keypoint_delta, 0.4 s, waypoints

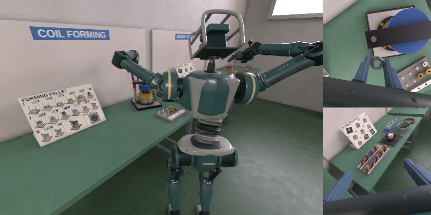R 571 154 1157, -2 46 89, 100 0 3, 110. L -213 334 1226, 1 98 18, 100 -2 5, 29. Base. Camera 599, 1 43 90, 100 -2 0

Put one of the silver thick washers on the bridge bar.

R500500500 L488485513467500500525499502
